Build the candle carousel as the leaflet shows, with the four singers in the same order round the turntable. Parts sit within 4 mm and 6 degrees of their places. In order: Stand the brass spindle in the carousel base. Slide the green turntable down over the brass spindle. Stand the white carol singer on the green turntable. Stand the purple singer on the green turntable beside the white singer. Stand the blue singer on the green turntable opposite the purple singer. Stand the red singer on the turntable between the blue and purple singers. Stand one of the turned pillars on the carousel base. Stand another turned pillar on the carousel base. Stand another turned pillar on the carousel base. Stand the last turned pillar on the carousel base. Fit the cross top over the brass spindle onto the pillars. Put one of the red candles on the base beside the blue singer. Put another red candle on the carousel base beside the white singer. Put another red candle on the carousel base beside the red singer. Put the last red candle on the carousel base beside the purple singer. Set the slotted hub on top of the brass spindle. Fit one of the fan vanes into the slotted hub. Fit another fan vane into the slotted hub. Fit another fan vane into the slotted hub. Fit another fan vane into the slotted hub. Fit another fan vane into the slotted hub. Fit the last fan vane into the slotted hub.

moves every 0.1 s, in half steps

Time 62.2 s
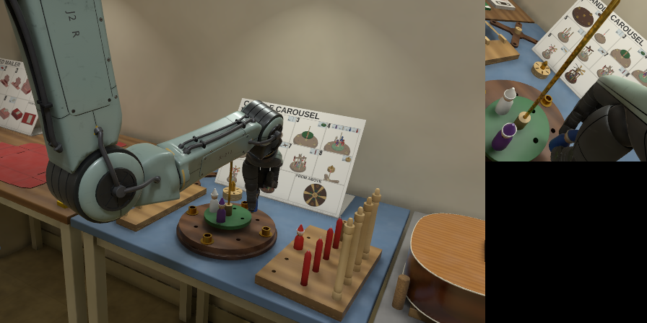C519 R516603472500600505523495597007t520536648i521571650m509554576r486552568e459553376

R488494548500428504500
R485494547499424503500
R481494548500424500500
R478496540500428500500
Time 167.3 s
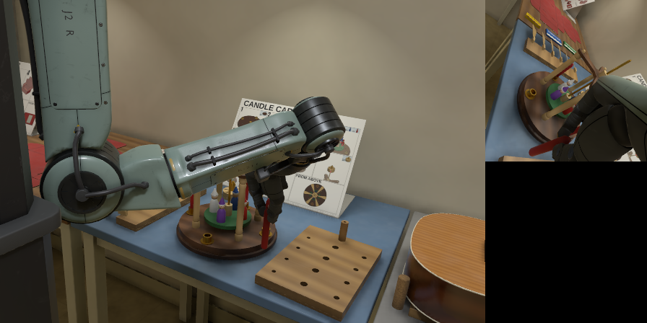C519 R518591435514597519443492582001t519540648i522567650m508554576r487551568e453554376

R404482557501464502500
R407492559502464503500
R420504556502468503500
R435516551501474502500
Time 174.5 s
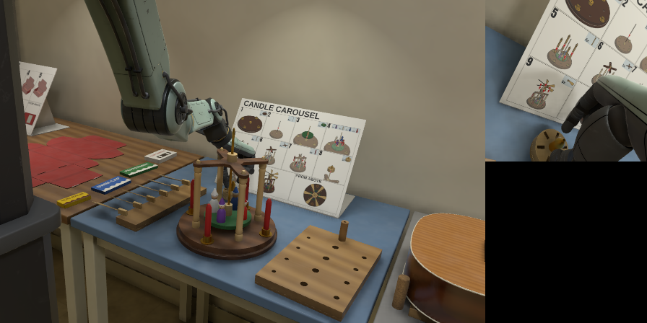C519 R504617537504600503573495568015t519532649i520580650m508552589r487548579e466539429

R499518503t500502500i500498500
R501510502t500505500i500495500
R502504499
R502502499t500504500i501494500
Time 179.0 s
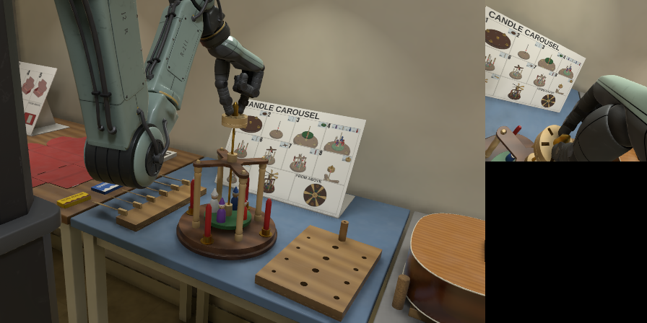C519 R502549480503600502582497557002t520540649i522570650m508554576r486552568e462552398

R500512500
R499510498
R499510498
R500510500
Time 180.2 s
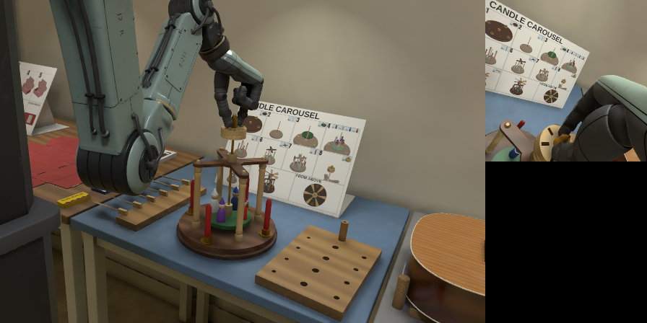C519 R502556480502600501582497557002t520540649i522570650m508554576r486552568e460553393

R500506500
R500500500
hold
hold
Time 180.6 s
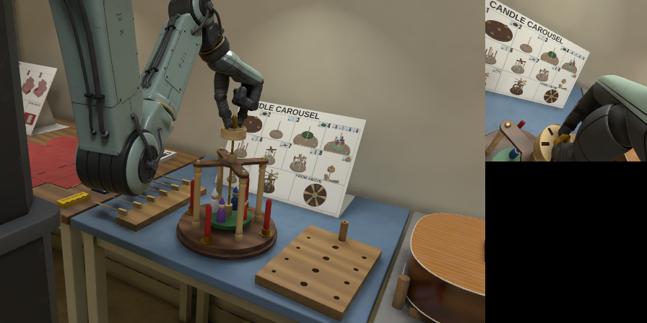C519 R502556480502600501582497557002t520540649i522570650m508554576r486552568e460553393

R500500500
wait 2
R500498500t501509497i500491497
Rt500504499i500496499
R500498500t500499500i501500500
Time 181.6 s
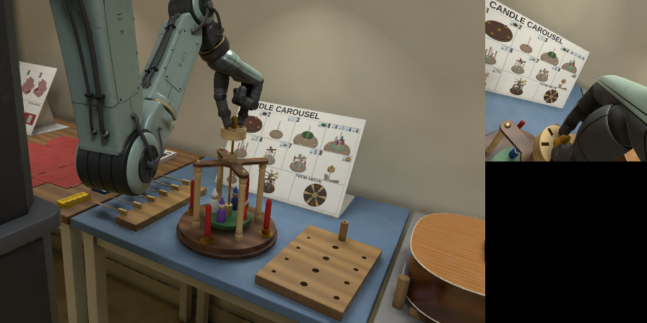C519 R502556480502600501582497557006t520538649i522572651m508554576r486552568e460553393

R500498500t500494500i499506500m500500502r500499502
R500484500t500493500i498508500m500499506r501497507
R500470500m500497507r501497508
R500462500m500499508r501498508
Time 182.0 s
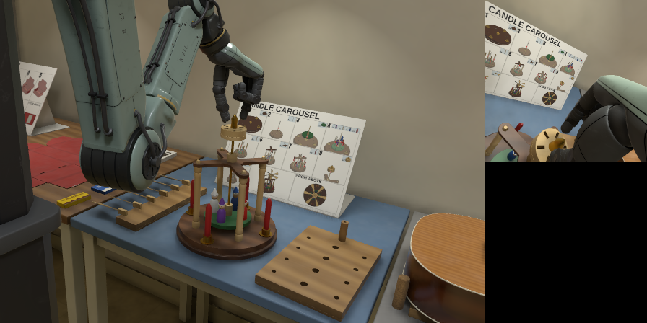C519 R502551480503600501582497557015t520532649i521580651m508552582r487549575e461552396

R497464502m500501505r500499505
R489480516500498500500m499501505r500500503
R482504531500496500500r500500502
R473528546500494500500
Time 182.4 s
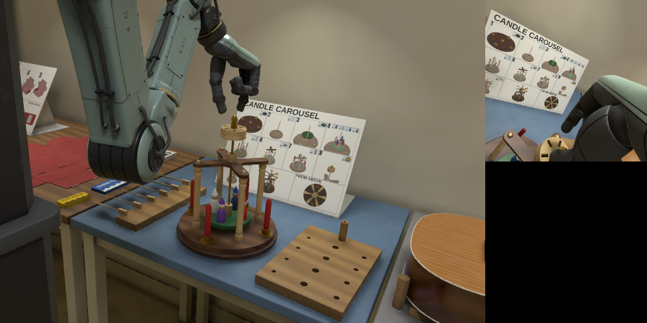C519 R499549484503600501581497558016t520531649i520581651m508552588r487549579e462551401

R465546560500492500500t499503500i500496500m500500502
R459560574502490499500t499504499i500495499
R456570580503490498500t500508498i501491498m500500499r500500498
R457576582503490498500t500501500i500498500m500500501r500500501
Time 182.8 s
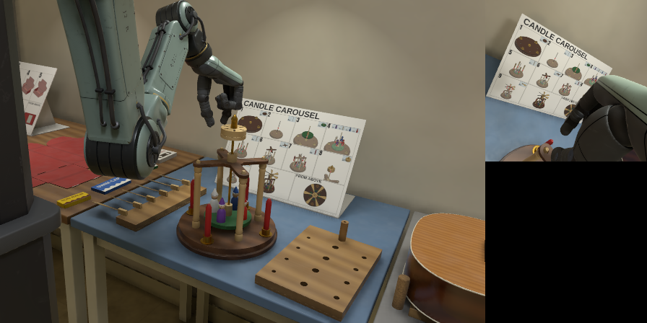C519 R490563501504600501577496564007t520537648i521574649m508552588r487549579e459551403

R457578582503488498500t500500501i500501500r500500501
R459576584504488500500
R459576584504490500500
R457578582504490500500
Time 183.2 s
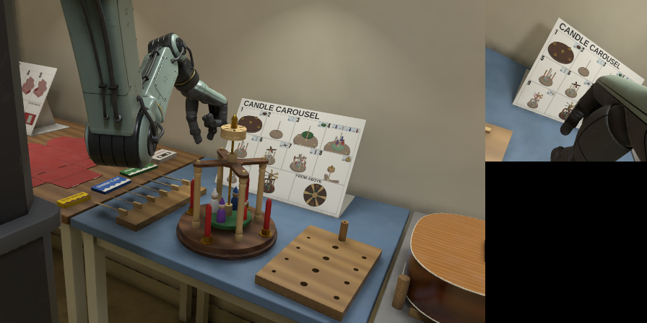C519 R481580519505600502571495570010t519535649i521576650m508552590r487549580e457549410

R457582577504488500500
R459580574504488500500
R462578570504490500500
R464572563504492500500
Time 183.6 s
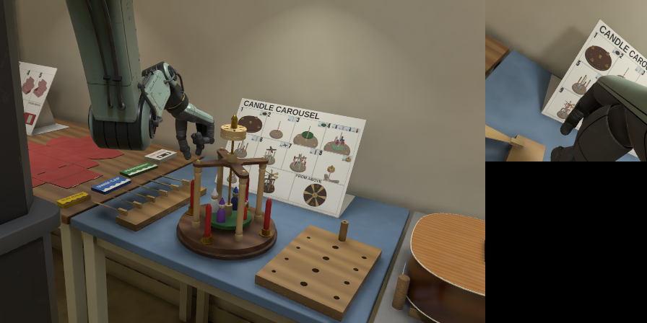C519 R472598535505600504566494575010t519535649i521576650m508552590r487549580e455545420

R466568555504492500500
R471562544503494501500
R482554531503496501500
R492544517
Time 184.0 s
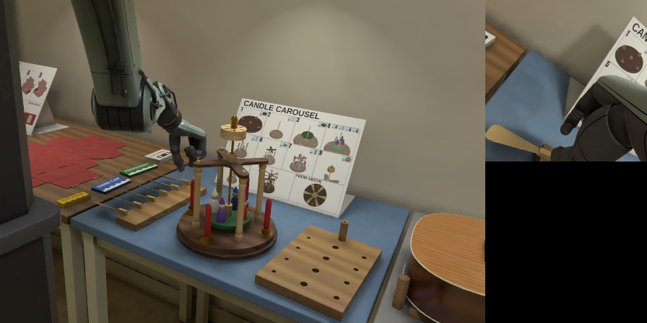C519 R466611544505600505562493578010t519535649i521576650m508552590r487549580e453540430

R498536504
R502520499
hold
hold
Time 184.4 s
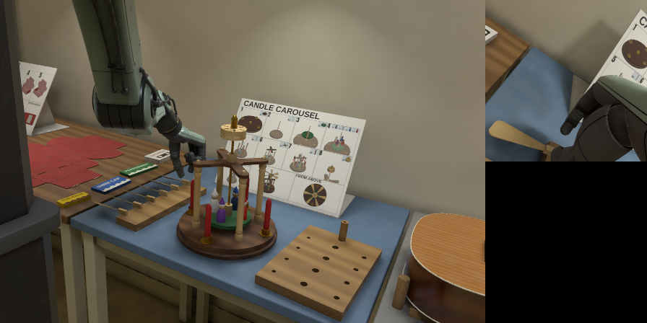C519 R467614544505600505562493578010t519535649i521576650m508552590r487549580e453539431

hold
R497514499500498500500
R496530498
R499532498
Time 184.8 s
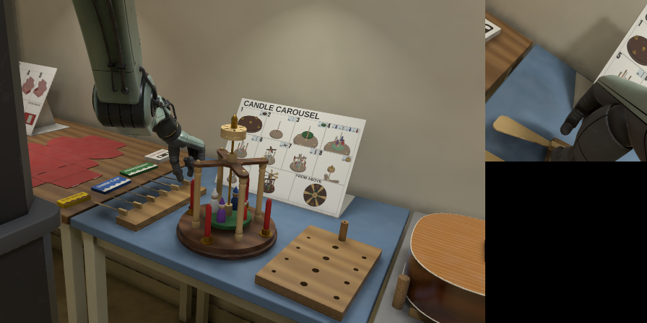C519 R466619544505600505562493578010t519535649i521576650m508552590r487549580e453538432

R500526500t500504499
R500516500t500507499i500497500
R500506500503500501500
Rt500504500i500496500
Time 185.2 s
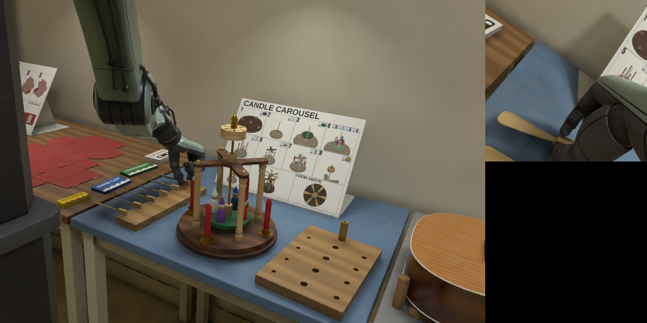C519 R466621544505600506562492578003t519541648i521574650m508552590r487549580e453538433

R502500499500500500500t500503500i500496500
R500500500t500503500i500496500
Rt500499500i501496500
Ri500496500
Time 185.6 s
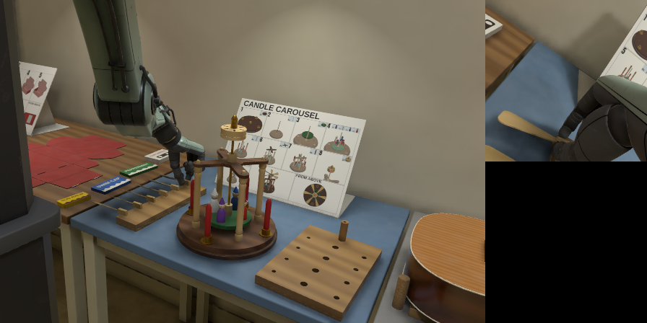C519 R466621544505600506562492578000t519542649i522569650m508552590r487549580e453538433

Ri500496500
Ri500496500
Ri501495500
R500496500i500498500
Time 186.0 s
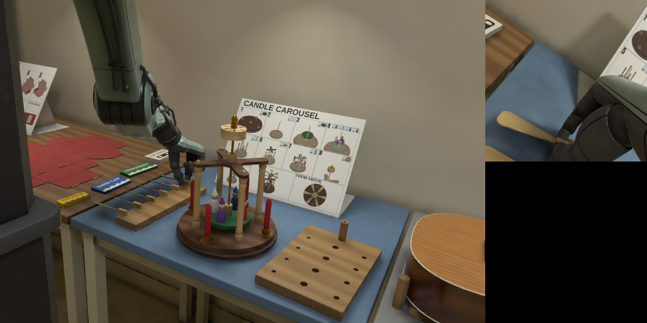C519 R466621544505600506562492578000t519540649i522565651m508552590r487549580e453538433

R502492499t501507498i501495498m500500498r500500499
R502480499t501513497i501490496m500499496r500500496
R501470497t502517495i503487494
R502464492500496500500t501515496i502487495m500500496r500500496
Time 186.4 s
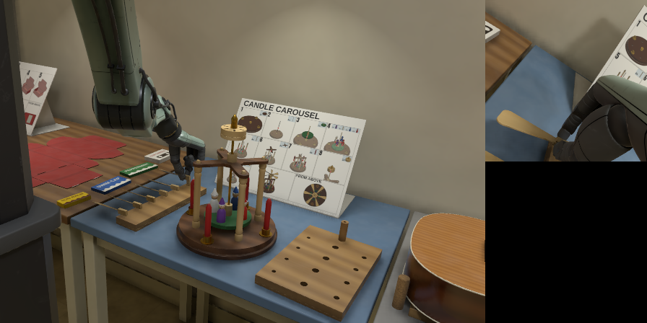C519 R466617544505600506562492578000t519543648i522565650m508552587r487549577e453539431

R505460482500492500500i503486494m500500496r500500497
R514460467500484500500m500500496r500500497
R520462454501476502500m500500496r500500497
R523464447499474503500m500500496r500501497
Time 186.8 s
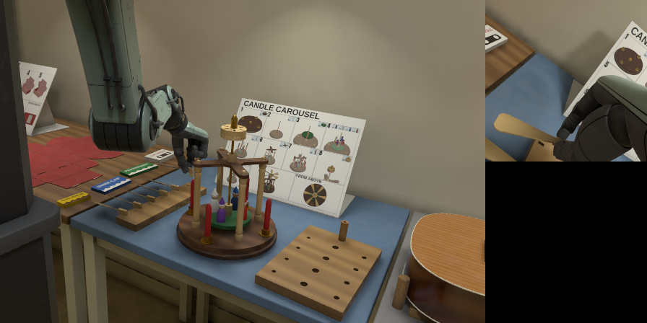C519 R469607535503600507550492586000t519544648i523565650m508552581r487549573e456545419

R525466446498474501500
R520474457500480500500t502514495i501486495m500500496r500501497
R514480470501486502500
R506488484498492501500t503514495m500501498r500501497
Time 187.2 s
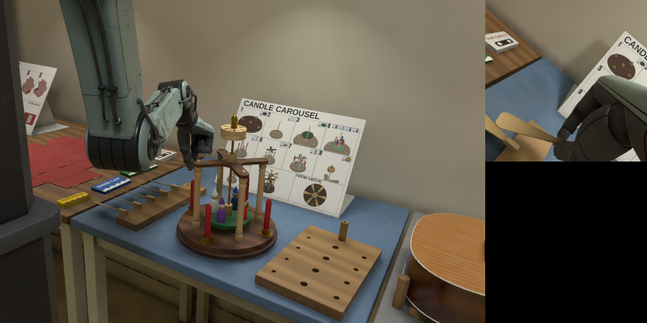C519 R473602527502600508537492592000t519544648i522565650m508552577r487550569e458550407

hold
Rm500502499r499501498
hold
hold
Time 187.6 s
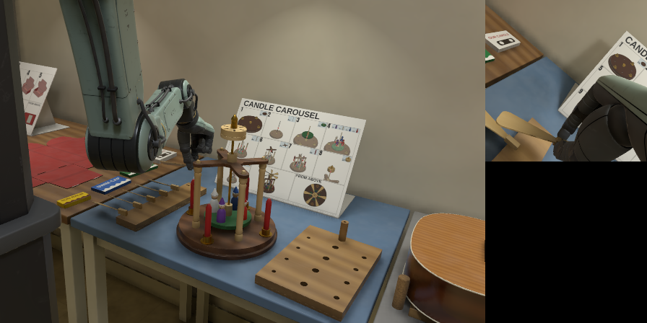C519 R473602527502600507537493593000t519544648i522565650m508554576r486551567e458550407

R502492499e502492499
R502478499e502478499
R500462500e500464500
R500452500e500458500
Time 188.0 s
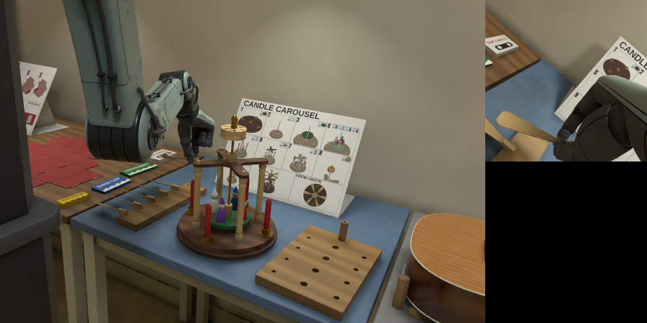C519 R473595527502600507537493593000t519544648i522565650m508554576r486551567e458545407

R500448500e500458500
R500454500e500460500
R500464500e500460500
R500478500e499464498
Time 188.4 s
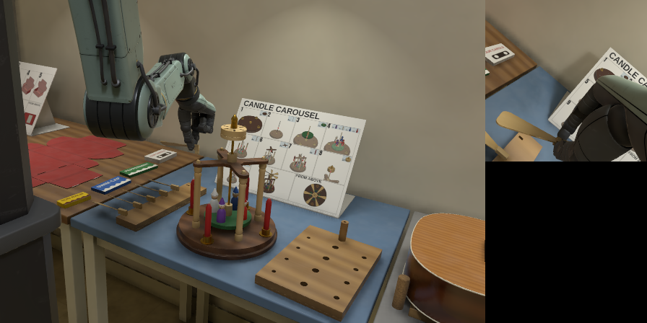C519 R473586527502600507537493593000t519544648i522565650m508554576r486551567e458536407

hold
hold
hold
hold
hold
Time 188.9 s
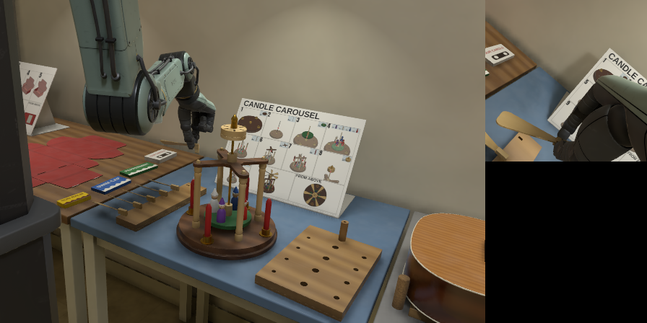C519 R473586526502600507537493593000t519544648i522565650m508554576r486551567e458534407

R506486487501494502500
R514472470501486502500
R523456450500478500500
R529442434500470500500
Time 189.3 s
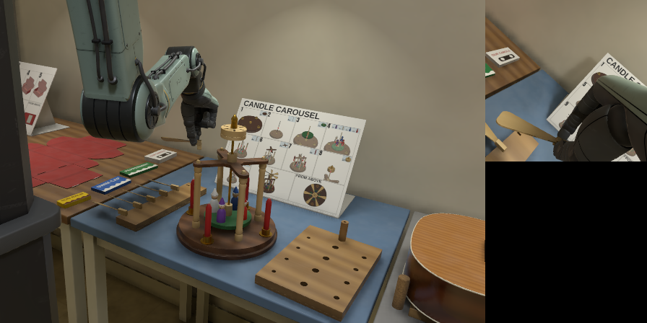C519 R475582522501600508530492595000t519544648i522565650m508554576r486551567e459535401

R534432419499462503500
R537426412499458503500
R535422411499458503500
R532422413497456502500
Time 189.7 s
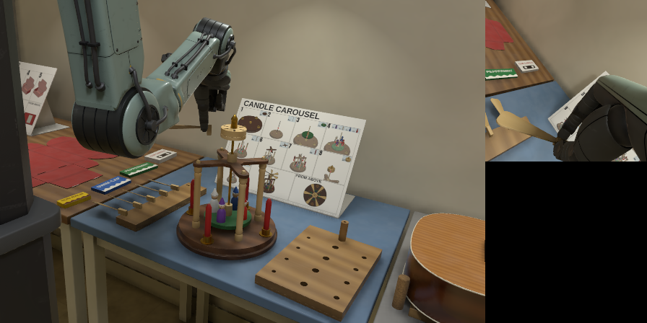C519 R482566504498600509502491600000t519544648i522565650m508554576r486551567e461537391

R533424415495456503500
R533428417495458503500
R531442426497464502500
R530456436497468502500
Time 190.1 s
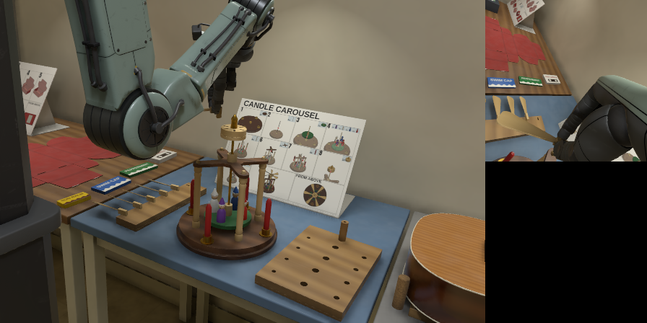C519 R490548483494600508468491594000t519544648i522565650m508554576r486551567e466537391

R527472449494474502500
R522488464496480500500
R513506482
R505518497497496502500
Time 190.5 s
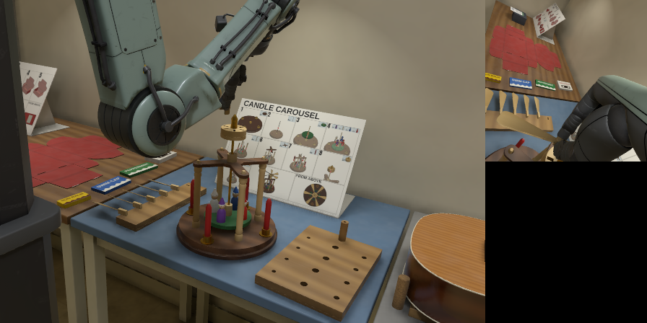C519 R495545474493600506454492589000t519544648i522565650m508554576r486551567e469536393

R500514500
hold
R500500500
hold
hold
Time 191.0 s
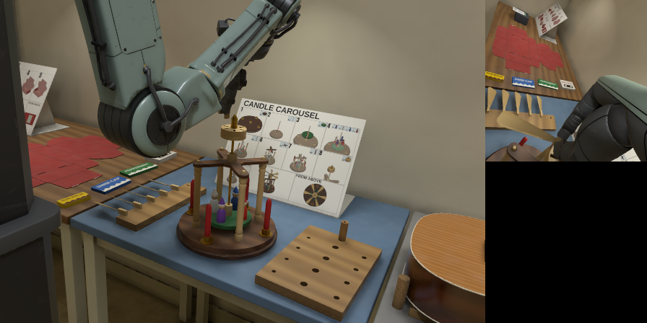C519 R495547474492600504454492588000t519544648i522565650m508554576r486551567e469536393

R500504500500502500500
R502510499502502499500
R501512497502502499500
R501512497503502501500
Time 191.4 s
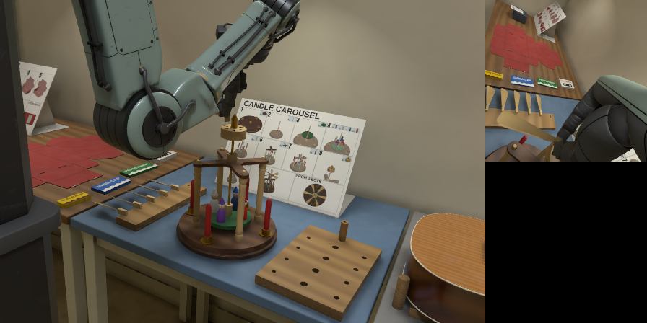C519 R495549474493600506455492589000t519544648i522565650m508554576r486551567e468537391

R501512497503502501500
R502510499503504501500
R502510499
R501512497502502499500
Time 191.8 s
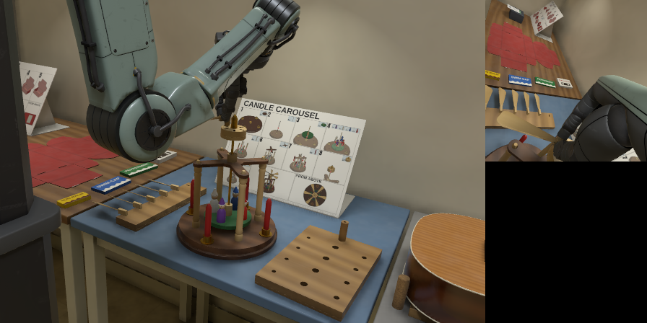C519 R495552474492599507457490590000t519544648i522565650m508554576r486551567e467537389

R499510498
R500508500503500501500
R501508502
R501508502
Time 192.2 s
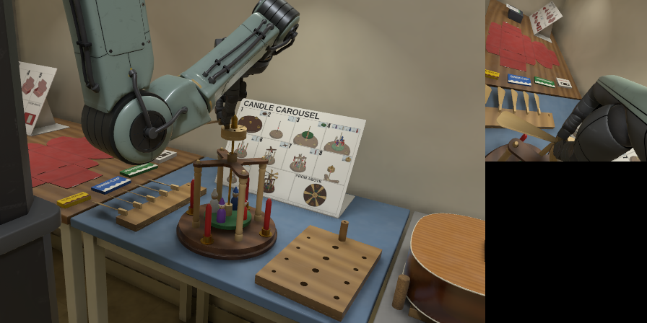C519 R495554474492599509457489590000t519544648i522565650m508554576r486551567e465537388

R500508500t504514496r500501500
R500508500
R500508500
R498508501
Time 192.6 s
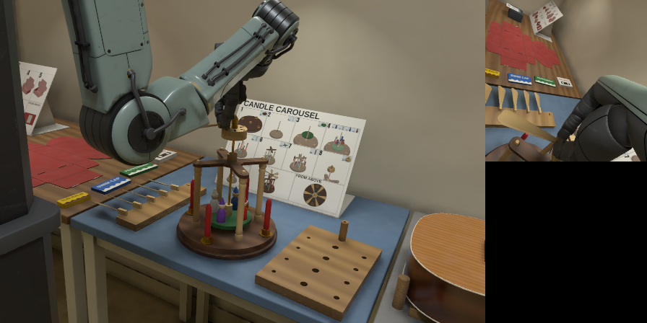C519 R495555474492599509457489590000t520544648i522565650m508554576r486552567e465537387

R499506503
hold
hold
hold
Rt502509497i502491497
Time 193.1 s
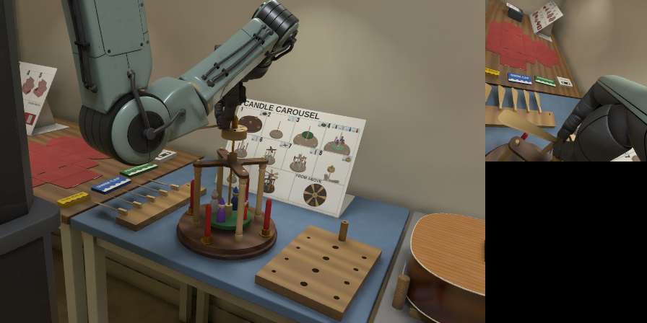C519 R495556474492599509457489590000t520544648i522565650m508554576r486552567e465537387

R499498498t500501500i500498500
Rt500499500i500501500
hold
Rt500499499i500501499
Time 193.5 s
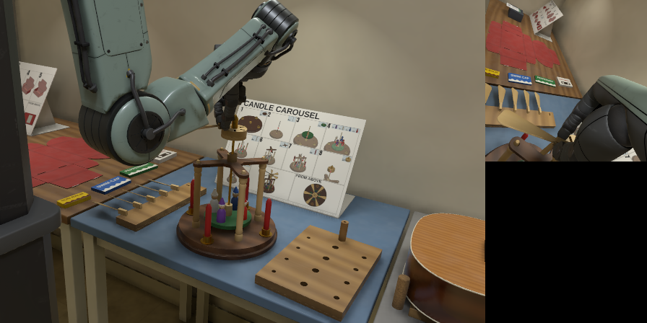C519 R495556474492599509457489590000t520542649i522567650m508554576r486552567e465537387

hold
Rt500496500i499504500
R500496500t500494500i498508500m500501504r500498505
R502486499t500496500i499507500m500498508r500499506
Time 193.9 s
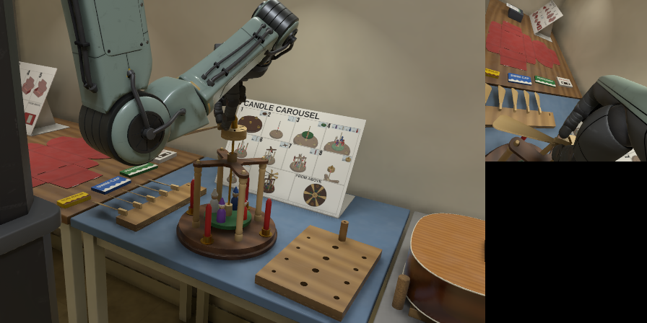C519 R495555474492599509457489590007t519537648i521572650m508554578r486551570e465537387

R501474502t500499500m500499505r500499506
R495470508500504500500t500502500m500499507r501499506
R489474516500510500500m500500506r501499506
R475490535499518498500m500500506r500498505
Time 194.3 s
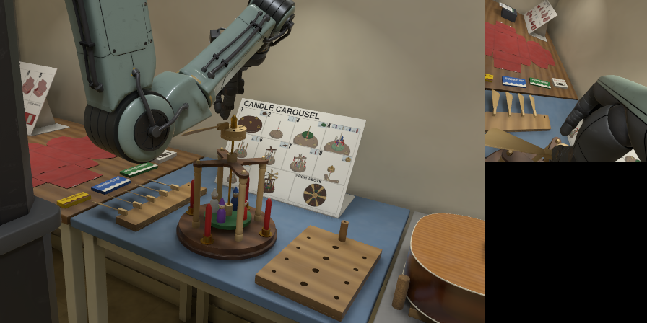C519 R494550476493599509460489591006t519538648i521575650m508553586r487550577e466537389

R462510555499528498500t500498500i500502500r500499503
R452538566499536498500m500500502
R449562573502540499500
R451576576502542499500
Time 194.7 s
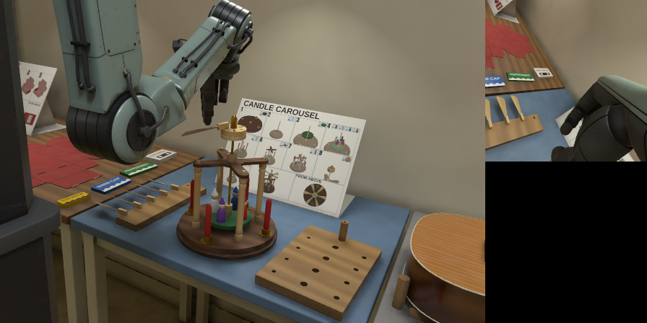C519 R483559492496600508489491599009t519536648i521576650m508553590r487549579e461538387

R456580576501542497500
R455582574501542497500
R452582573501542497500
R453582571503540498500
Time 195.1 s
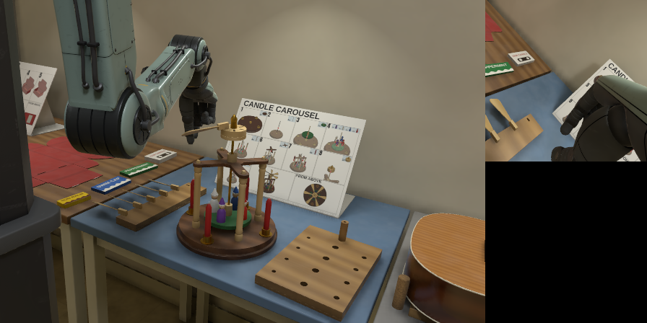C519 R473577509500600507520493598009t519536648i521576650m508553590r487549579e458537390

R457584566503538498500
R461580561501534497500
R465574556501532497500
R470570553502530499500
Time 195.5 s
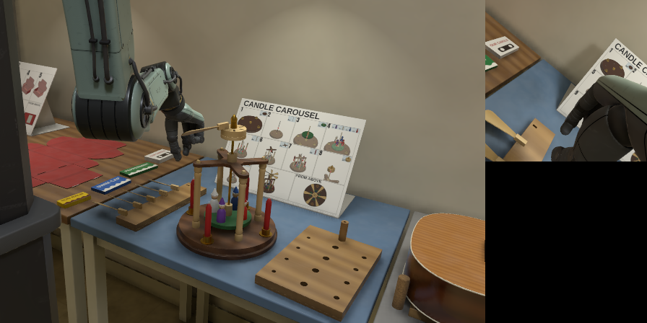C519 R465595523503600506545493589009t519536648i521576650m508553590r487549579e456535402

R473566546502526499500
R475560540502524499500
R478558533500522500500
R482556528500516500500
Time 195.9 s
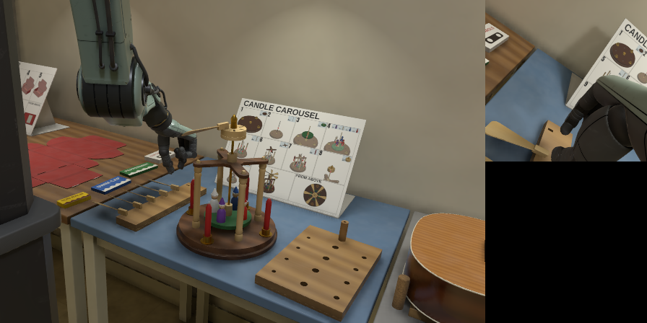C519 R460608531504600505560493580009t519536648i521576650m508553590r487549579e452530417

R489546516502508499500
R498534504
R502520499500502500500
hold
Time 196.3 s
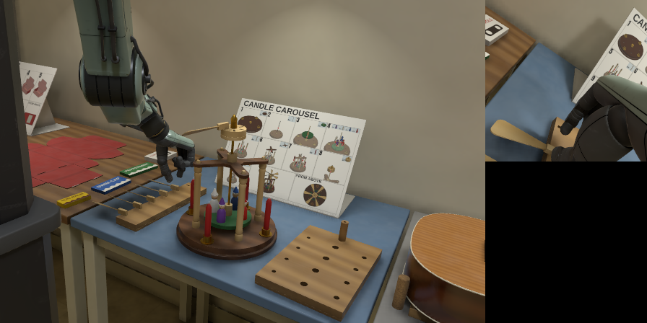C519 R459614533505600506562493578009t519536648i521576650m508553590r487549579e451527423

hold
R499500498
hold
R500514500
R498528501
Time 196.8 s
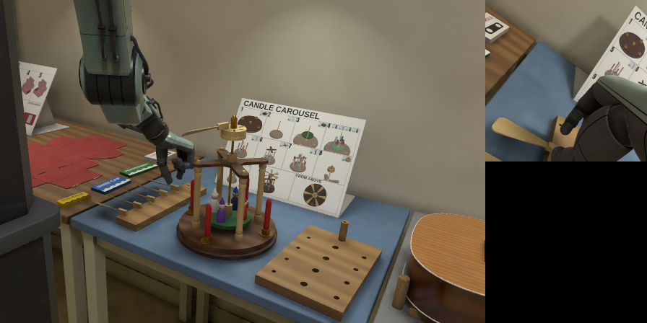C519 R459617533505600505562493578009t519536648i521576650m508553590r487549579e451527424

R498530501
R498524501
R500516500t500503500i500497500
R500506500t500504500
